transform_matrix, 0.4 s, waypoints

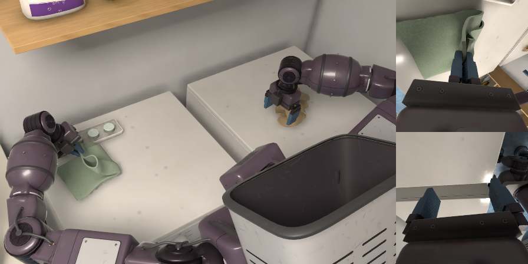R 568 -388 150, 0 0 -100, -99 -12 0, 94. L 799 247 94, 0 -52 -85, 0 -85 52, 5. Camera -180 498 1123, 58 -42 -70, -55 -84 5
right matrix: 0.119 -0.993 0.004 0.568 -0.993 -0.119 -0.003 -0.388 0.003 -0.003 -1.000 0.150; gripper: 0.094
left matrix: 1.000 -0.003 -0.004 0.799 -0.005 -0.853 -0.522 0.247 -0.002 0.522 -0.853 0.094; gripper: 0.005

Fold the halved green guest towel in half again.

right matrix: 0.119 -0.993 0.003 0.569 -0.993 -0.119 -0.003 -0.388 0.003 -0.003 -1.000 0.149
left matrix: 0.992 0.112 0.065 0.793 0.130 -0.856 -0.500 0.284 0.000 0.504 -0.864 0.077; gripper: 0.004
